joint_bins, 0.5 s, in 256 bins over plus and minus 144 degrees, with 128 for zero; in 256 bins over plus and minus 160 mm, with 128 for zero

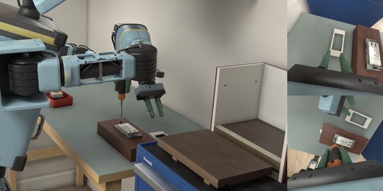R joints 112 4 -85 92 -86 96 45, 411 60 203, 0 -1 -100, 68 -73 0, 33. L joints 82 34 -69 85 -89 60 -38, 561 77 86, 12 -63 -77, -98 -18 0, 30. Torso joints 469. Base. Camera -88 -1563 728, 32 90 -31, 95 -32 5

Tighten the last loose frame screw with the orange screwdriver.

129 129 127 129 129 127 183 0 128 128 128 128 128 128 128 69 128 128 128 128
